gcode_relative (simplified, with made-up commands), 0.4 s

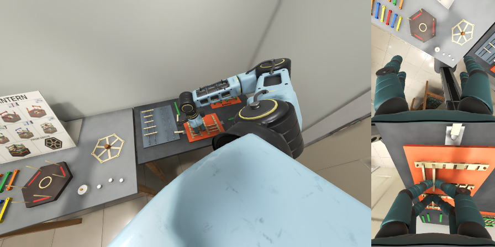R 287 -361 843, -24 -21 -95, 85 -51 -11, 0, tips 19 -6 131, 19 9 132, -19 5 131, -19 -8 131. L 533 249 1180, 0 0 -100, 0 -100 0, 112, tips 19 66 131, 19 -66 131, -19 -66 131, -19 66 131. Base. Head -47 57. Camera 102 -52 1430, 38 -40 -84, -73 -69 0

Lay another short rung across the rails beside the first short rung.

T1 G91 G1 X-0.1 Y0.8 Z-5.1
